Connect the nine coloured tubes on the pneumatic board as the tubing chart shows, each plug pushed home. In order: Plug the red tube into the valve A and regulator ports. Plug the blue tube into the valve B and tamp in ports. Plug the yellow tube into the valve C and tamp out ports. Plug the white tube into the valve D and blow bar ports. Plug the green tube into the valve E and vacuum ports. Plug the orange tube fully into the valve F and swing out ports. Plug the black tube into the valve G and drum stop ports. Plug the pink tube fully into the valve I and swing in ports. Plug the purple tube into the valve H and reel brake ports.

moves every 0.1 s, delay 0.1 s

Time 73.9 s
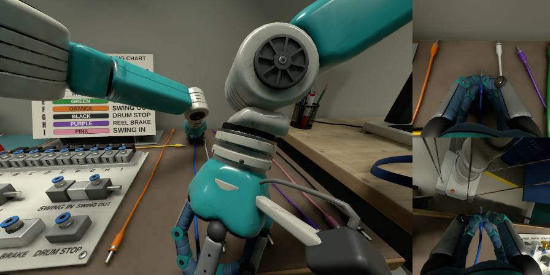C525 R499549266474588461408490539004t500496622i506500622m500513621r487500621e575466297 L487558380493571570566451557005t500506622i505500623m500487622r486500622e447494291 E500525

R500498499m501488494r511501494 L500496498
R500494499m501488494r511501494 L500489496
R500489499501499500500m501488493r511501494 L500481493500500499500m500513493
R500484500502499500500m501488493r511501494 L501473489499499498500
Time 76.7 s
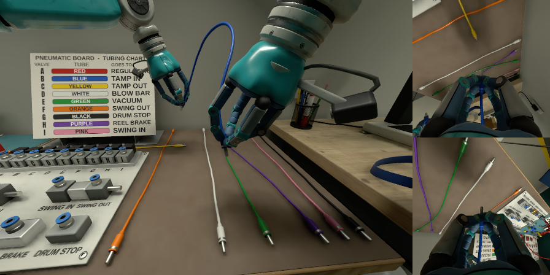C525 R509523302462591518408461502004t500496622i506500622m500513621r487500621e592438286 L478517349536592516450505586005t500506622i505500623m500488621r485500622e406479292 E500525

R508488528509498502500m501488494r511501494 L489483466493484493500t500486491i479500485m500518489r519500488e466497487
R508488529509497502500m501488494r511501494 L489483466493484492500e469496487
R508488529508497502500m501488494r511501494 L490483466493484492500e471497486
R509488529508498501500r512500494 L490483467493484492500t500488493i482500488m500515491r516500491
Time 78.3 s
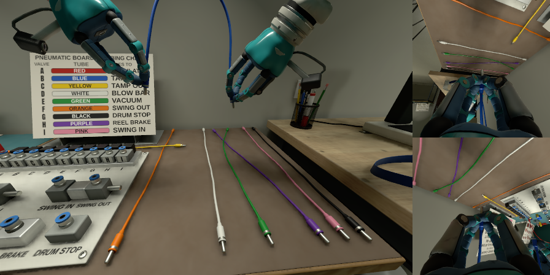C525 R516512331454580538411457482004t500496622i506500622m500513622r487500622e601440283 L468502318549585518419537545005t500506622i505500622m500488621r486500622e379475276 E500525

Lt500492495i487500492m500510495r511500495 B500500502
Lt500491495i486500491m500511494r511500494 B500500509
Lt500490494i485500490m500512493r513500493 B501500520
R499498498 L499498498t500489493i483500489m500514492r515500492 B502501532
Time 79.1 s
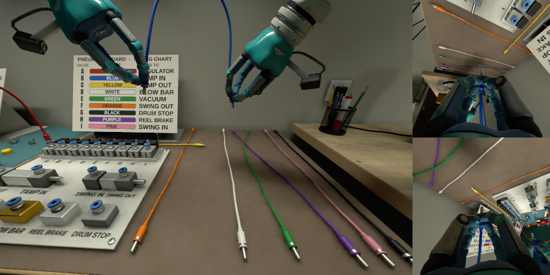C525 R516512331454580538411457482004t500496622i506500622m500513622r487500622e601440283 L468502318549585518419537545005t500506622i504500622m500488621r486500622e379475276 E500525

B504509566
B504511569
R500499499 Lt500494497i491500495m500507497r507500497 B504513571
L499498499 B505516571
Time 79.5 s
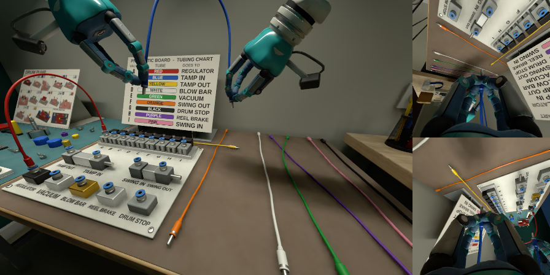C525 R516512331454580538411457482004t500496622i506500622m500513622r487500622e601440283 L468502318549585518419537545005t500506623i505500622m500487622r486500622e379475276 E500525

Rt500507496i488500493m500491495r509500495 Lt500492495i488500493m500509495r510500495 B505519572
Rt500505497i490500495m500493497r506500497 Lt500490494i486500491m500512493r512500493 B506521569
Lt500489493i484500489m500514492r514500492 B507524567
R499498500 Lt500488492i482500488m500516491r516500491 B508526558
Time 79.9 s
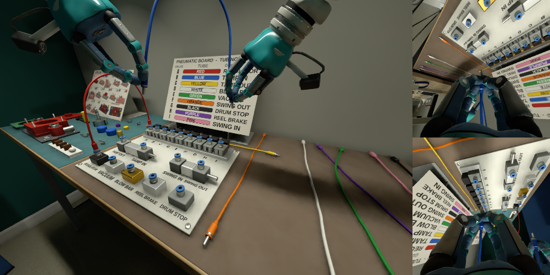C525 R516512331454580538411457482005t500495622i507500623m500514622r487500622e601440283 L467502318549585518419537545005t500506622i505500622m500488621r486500622e379475276 E500525

Rt500507496i488500493m500492496r508500496 Lt500486491i480500486m500517489r518500490 B507528545
R501498499t500508496i486500492m500490495r510500495 Li479500485m500518489r519500489 B506531533
Rt500510494i484500490m500487493r512500493 L502498499t500488492i482500488m500516491r516500491 B505533524
Rt500511493i482500488m500485492r514500492 Lt500492495i489500493m500509495r509500495 B505534517
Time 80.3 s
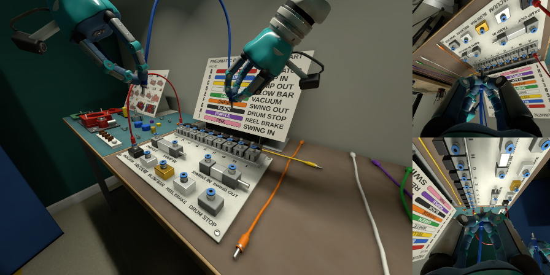C525 R516512331454580538411457482005t500496622i507500623m500513622r487500622e601440283 L467502318549585518419537545005t500506622i504500622m500488621r486500621e379475276 E500525

Rt500507496i488500493m500492496r508500496 Lt500494497i491500495m500507497r507500497 B504535509
Rt500505497i490500494m500493497r506500497 Lt500493496i490500494m500508496r508500496
R502498498 Lt500491495i488500493m500510495r510500495
Lt500489494i485500491m500513493r513500494
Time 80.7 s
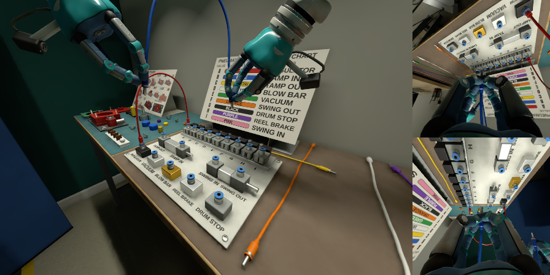C525 R516512331454580538411457482005t500496622i507500623m500514622r487500622e601440282 L468502318549585518419537545006t500507623i505500622m500487622r486500622e379475276 E500525

Lt500488493i483500489m500515492r515500492
Rt500507495i487500492m500491495r509500495 Lt500487492i481500487m500517490r517500491
Rt500509495i485500491m500489494r511500494 Lt500485490i480500485m500519488r519500489
Rt500510493i483500489m500487492r513500492
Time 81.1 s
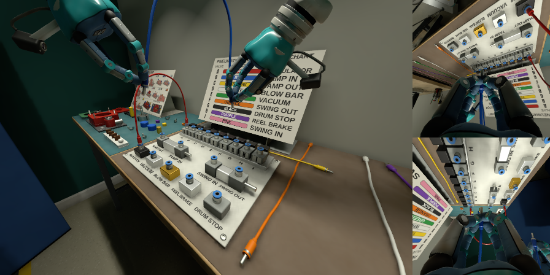C525 R516512331454580538411457482004t500496622i507500623m500513622r487500621e601440283 L468502318549585518419537545006t500506623i503500622m500488622r486500622e379475276 E500525

R500498499t500508495i485500491m500489494r511500494
Rt500505497i490500494m500494497r506500497 Li481500486
Rt500505497i489500493m500492496r507500496
R500499499i490500494m500494497r506500497 Lr518500489 B500500500
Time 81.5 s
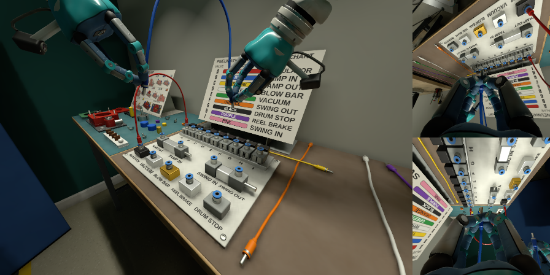C525 R516512331454580538411457482004t500496622i507500623m500513622r487500621e601440283 L468502318549585518419537545005t500506623i503500621m500488622r486500621e379475276 E500525

Rt500505497
hold
hold
Rt500506496i488500493m500492496r508500496
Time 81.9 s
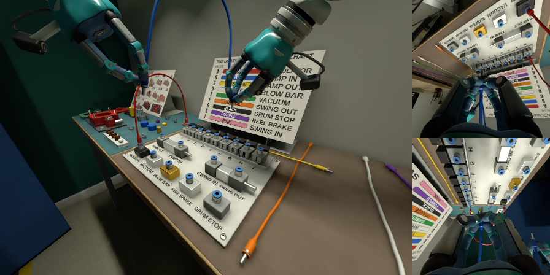C525 R516513331454580538411457482005t500496622i507500623m500513622r486500621e601440283 L468502318549585518419537545005t500506623i503500621m500488622r487500621e379475276 E500525

R500498501t500508496i486500492m500490495r510500495 L500499500
R496500506t500509494i484500490m500488493r512500493 L501503503501499499500
R491503513501501501500t500511494i482500489m500486492r514500493 L502507508501497498500
R485507524501503501500t500506497i488500494m500492496r508500497 L504512514501495497500
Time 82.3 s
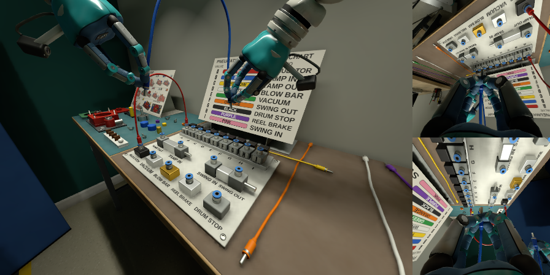C525 R514514334454580539411457482003t500497621i507500623m500513622r487500621e599441285 L468504320550584520419538544005t500506623i503500621m500488622r487500621e379477276 E500525

R481510532501503501500t500504498i490500495m500493497r506500497 L505517518502493497500
R478513536501503501500t500505497i488500493m500492496r508500496 L506520521502492496500
R477513538502503502500t500505497i489500494m500493497r507500497e468522517 L506522522502492496500
R477513539502504502500i488500493m500492496r508500496e466523515 L506522522503492496500
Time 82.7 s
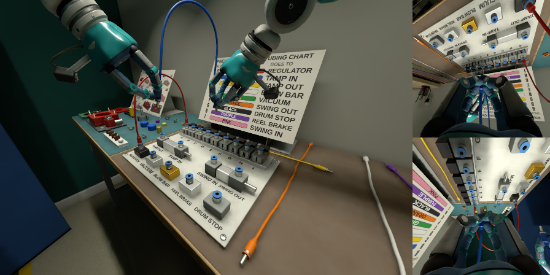C525 R505520350454578542411456486004t500496622i507500623m500514622r487500622e586450292 L471513329552581528416541536005t500506623i503500621m500488622r487500621e382483278 E500525

R477513539502504501500t500507496i486500492m500490495r510500495e465526513 L507522521502492496500
R476514537502503501500t500509494i484500489m500488493r512500493 L508524520502493496500
R476517535t500510493i482500488m500485492r514500492 L509528517502494497500
R477521531501502501500t500511492i480500486m500483490r516500490 L510532512
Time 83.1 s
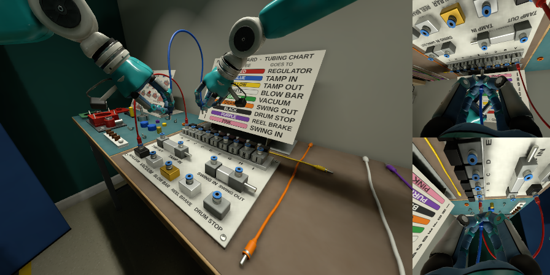C525 R494527366455577545412454489003t500497621i507500623m500513622r487500622e571464297 L474525338553577535415545528006t500506623i503500621m500488622r487500621e386491279 E500525

R480523525t500512492i478500485m500481489r518500489 L510532507501498499500
R486521515 L508527503
R491517508 L505520501
R496510503t500508494i481500487m500485491r515500491 L502513500
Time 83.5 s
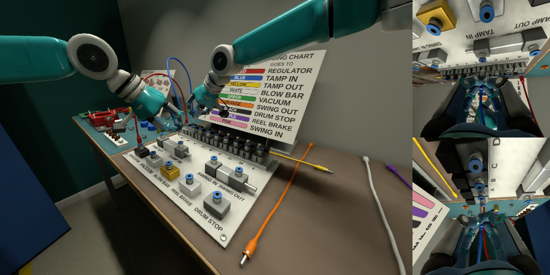C525 R488537374455577546412454490001t500499620i507500623m500513622r487500622e557478296 L477537341553577537415546527006t500506623i503500621m500488622r487500621e390498280 E500525

R499506500t500506496i484500490m500488493r512500493 L501507499
R501502500 L500502499
Rt500503499i490500495m500493497r506500497
R500498499
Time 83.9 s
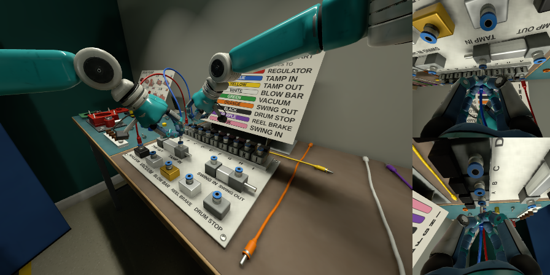C525 R488539375455577546412454490003t500497621i507500623m500513622r486500622e556479296 L477540341553577537415546527006t500506623i503500621m500488622r487500621e390500279 E500525

Ri489500494
hold
hold
hold
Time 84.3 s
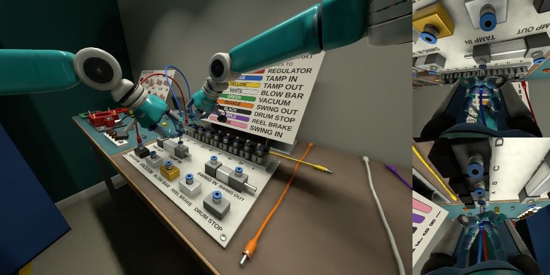C525 R488539374455577546412454490003t500497622i508500623m500513622r486500622e556479296 L477540341553577537415546527006t500506623i503500621m500487622r486500621e390499279 E500525

hold
hold
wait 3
R499501499 L500499500
R499503498 L500500501
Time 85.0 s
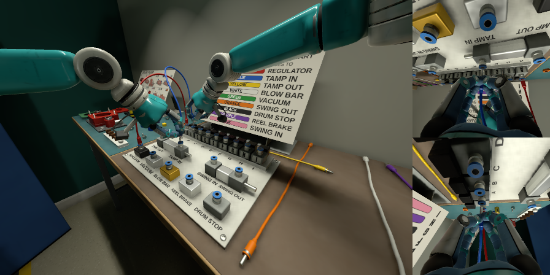C525 R488539375455576546412454490003t500497622i508500623m500513622r486500622e556480296 L477540341553577537415545527006t500506623i503500621m500487622r486500622e390499279 E500525

R499504498 L501502500
R500504499 L501503499
R500503499 L500503499
R500502499 L500502499
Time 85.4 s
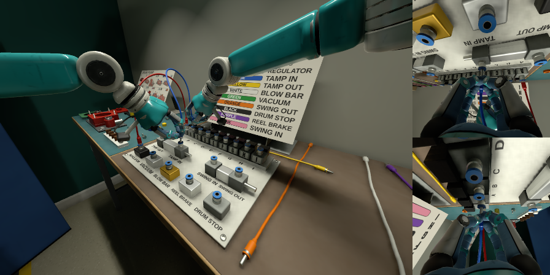C525 R487541374455576546412454490003t500497622i508500623m500513622r486500622e556481296 L478542342553577537415546527006t500506623i503500621m500487622r486500622e391500279 E500525

R500501499 L500501499
Rt500505497i488500493m500492496r508500496
Rt500507495i485500491m500490494r510500494
Rt500508494i483500489m500488493r512500493
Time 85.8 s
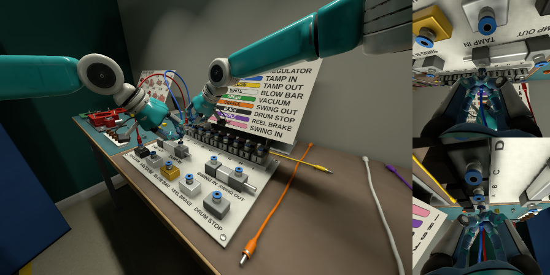C525 R487542375455576546412454490003t500497622i508500623m500513622r486500622e555482296 L478542342553576537415546527006t500506623i503500621m500487622r486500622e391501279 E500525

Rt500509494i481500488m500486492r515500492
Rt500510494i479500486m500484491r517500491
Rt500511493i478500484m500482489r519500489
R502501498 L498500500
R502502497 L497501500
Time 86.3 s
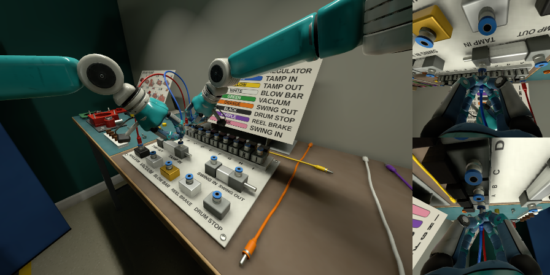C525 R487542374455576546412454490001t500499620i507500623m500513622r486500621e556482296 L477542342553576537415546527006t500506623i503500621m500487622r486500622e391501279 E500525

R502503496 L497503500
R502504496r518500489 L497504500
R501505497 L497505499
R501505498 L498505499
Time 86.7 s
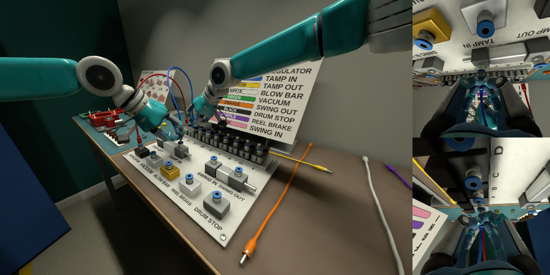C525 R488543374454576546412454490000t500500620i507500623m500513621r486500622e557481296 L477543342553576537415546527006t500506623i503500621m500487622r486500622e390501279 E500525

hold
hold
hold
R501503499 L499503500
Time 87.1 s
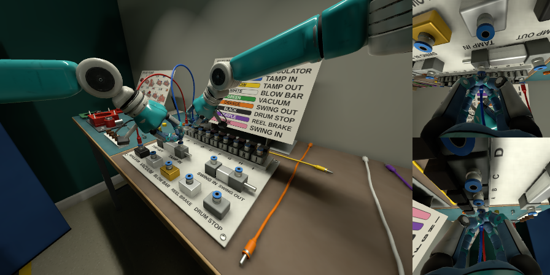C525 R488543374454576547412454490000t500500620i507500623m500513622r486500622e557482296 L477543342553576537416546528006t500506623i503500621m500487622r486500622e390501279 E500525

R501506499t500516486i469500473m500472479r528500479 L499506500t500478483i472500475m500528478r528500479
R501510498t500522479i462500461m500465468r535500468 L498510500t500472476i466500463m500536468r535500469
R501513498t500522479i462500460m500464467r536500467 L498513500t500472475i465500462m500536466r536500467
R501515498 L498515500
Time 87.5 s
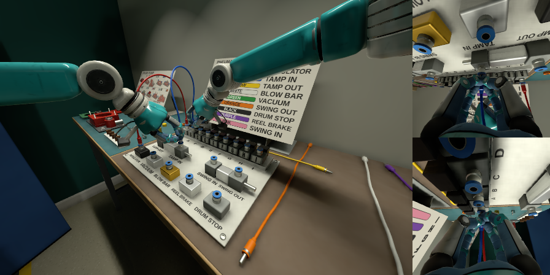C525 R488544374454575547412453489000t500501619i507500622m500513622r487500621e557483296 L477544342554575538416546528005t500506622i502500621m500488622r486500621e390502279 E500525

R501517498 L497516500
R501515498 L498516500
R501516498t500521481 L498515500i466500463
L499515501
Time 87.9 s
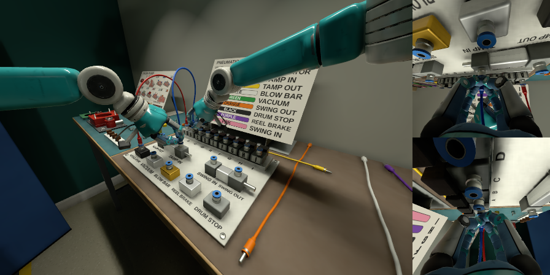C525 R488545375454574548413453489000t500501618i507500622m500514622r487500621e557484297 L477546342554575538416547528005t500506622i502500620m500488621r486500622e390503279 E500525

hold
R501516498 L498515501
hold
R501515498 L498514501
R501509498 L498508501
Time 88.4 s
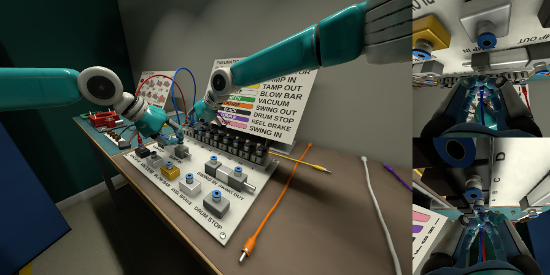C525 R488545375453574548413453489000t500501618i507500622m500514622r487500621e557484297 L477546342555574538416547528004t500506622i502500620m500488621r486500622e390504279 E500525

R501503499e498495500 L499502501
R501502499 L499501501
L499501501
R501502498
